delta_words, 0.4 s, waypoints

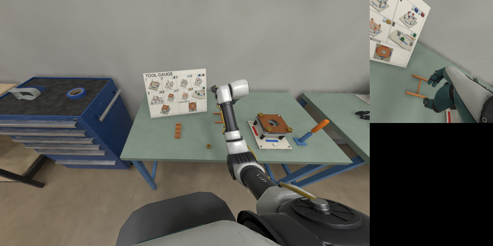R 243 494 559, 0 100 0, 27 0 96, 36, tips 15 22 125, 24 72 126, 6 73 125, -10 40 66, -22 39 59. Base. Head -12 48. Camera 1503, 0 75 66, 100 0 0

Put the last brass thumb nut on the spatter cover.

R right 3 down 1 away 1 tipaway 0 close 1t500500500i500500500m500500500r500500500l500500499 B498509517
